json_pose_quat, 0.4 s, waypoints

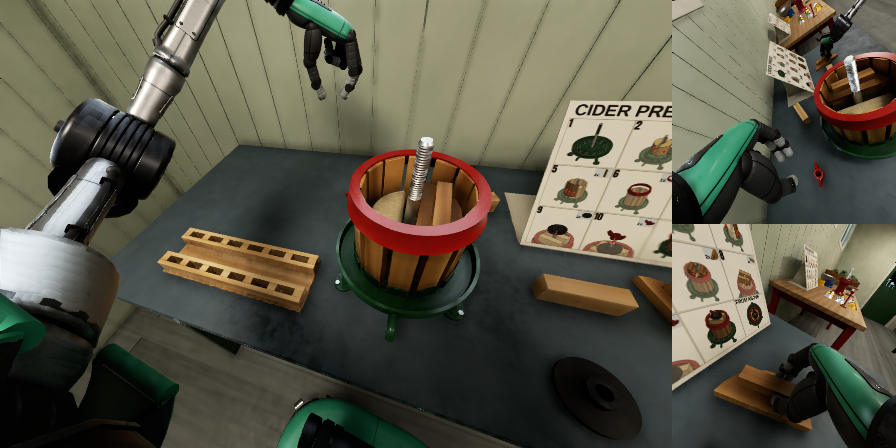R 527 -452 36, 35 -2 -94, 29 -95 13, 22, tips 15 27 125, 23 64 126, 6 65 126, -10 40 66, -22 39 60. L 608 230 321, 0 0 -100, -42 91 0, 26, tips 14 -22 124, 24 -62 125, 7 -62 125, -10 -42 56, -21 -41 51. Base. Camera 177 35 468, 60 32 -74, 38 -92 -9
{"right": {"position": [0.527, -0.452, 0.036], "rotation": [0.038, 0.971, 0.158, 0.173], "gripper": 0.022, "thumb": [0.015, 0.027, 0.125], "index": [0.023, 0.064, 0.126], "middle": [0.006, 0.065, 0.126], "ring": [-0.010, 0.040, 0.066], "little": [-0.022, 0.039, 0.060]}, "left": {"position": [0.608, 0.230, 0.321], "rotation": [0.002, -0.213, 0.977, 0.002], "gripper": 0.026, "thumb": [0.014, -0.022, 0.124], "index": [0.024, -0.062, 0.125], "middle": [0.007, -0.062, 0.125], "ring": [-0.010, -0.042, 0.056], "little": [-0.021, -0.041, 0.051]}, "base": [0.000, 0.000, 0.000]}

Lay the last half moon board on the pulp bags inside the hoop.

{"right": {"gripper": 0.005, "thumb": [0.017, 0.044, 0.120], "index": [0.023, 0.055, 0.123], "middle": [0.006, 0.058, 0.123], "ring": [-0.010, 0.040, 0.063], "little": [-0.021, 0.040, 0.058]}, "left": {"thumb": [0.015, -0.022, 0.124], "index": [0.024, -0.063, 0.125], "middle": [0.007, -0.063, 0.125], "ring": [-0.010, -0.043, 0.056], "little": [-0.021, -0.041, 0.052]}}
